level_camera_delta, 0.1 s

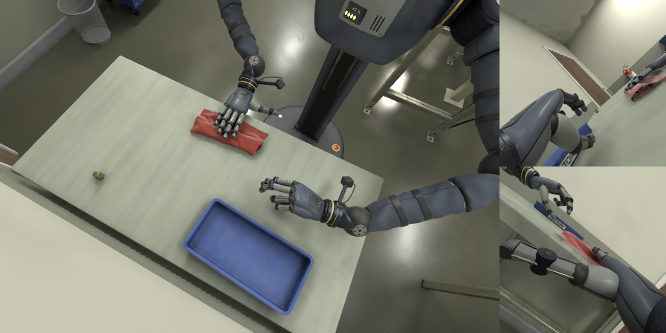R -9 711 402, -20 80 -56, -27 -60 -75, 96, tips 122 1 32, 27 145 95, 4 153 102, -18 145 96, -40 123 85. L 81 604 161, -81 56 17, 51 82 -27, 44, tips 15 -17 124, 24 -76 125, 6 -76 125, -10 -40 66, -21 -39 59. Camera 1536, 4 93 36, 100 -5 0

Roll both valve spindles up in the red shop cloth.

R503501508500500500500t500500500i500498502m500501499r500500501l500500500 L500500500500500500499t500500500i500500500m500500500r500500500l500500500
